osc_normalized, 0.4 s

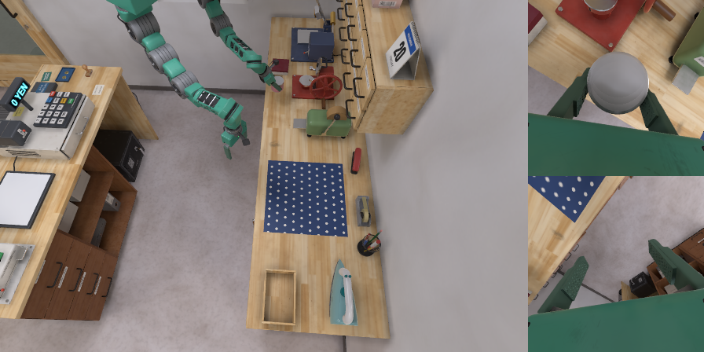R 621 -395 332, 0 0 -100, 0 -100 0, 104. L 474 172 163, 35 44 -82, 78 -63 0, 70. Base. Camera 1130 -897 1392, -27 38 -88, 82 57 -1

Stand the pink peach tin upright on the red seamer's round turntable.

[0.000, 0.000, 0.000, 0.000, 0.000, 0.000, -1.00, -0.139, 0.557, -0.098, 0.003, -0.010, -0.346, -0.16, 0.000, 0.000, 0.000]
